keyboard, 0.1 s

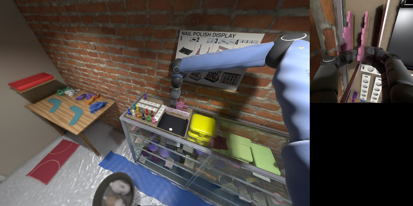R 172 588 684, 9 98 19, -40 21 -89, 22, tips 0 -23 176, 15 22 178, -15 22 178. Base. Head 0 40. Camera 1771, 0 65 76, 100 0 0

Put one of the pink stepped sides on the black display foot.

> x9 index 0 -1 0
